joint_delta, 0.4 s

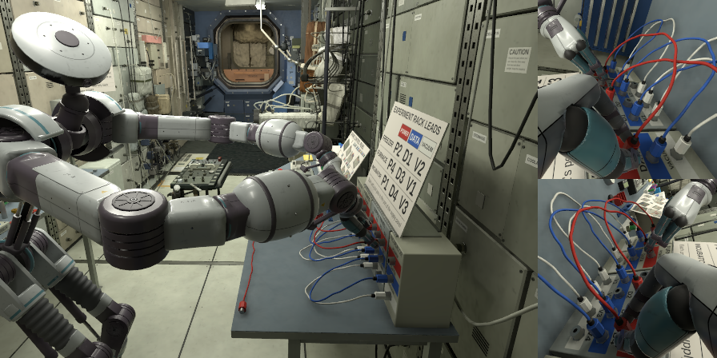R joints 109 36 -83 72 100 -39 -76, 980 -115 166, 64 0 -77, 0 100 0, 4, tips 22 40 153, 24 72 156, 9 56 79. L joints 108 37 -82 71 105 -40 -85, 977 127 165, 65 -4 -76, 7 100 1, 3, tips 24 -43 153, 24 -76 155, 9 -56 79. Torso joints 424. Base. Camera 746 -1047 653, -5 95 -32, 100 5 -1

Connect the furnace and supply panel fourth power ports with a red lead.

R495482504461501502491496t503532487i507463483m500500500 L501482493465496510507497t501468487i505532486m500500500 B500500500
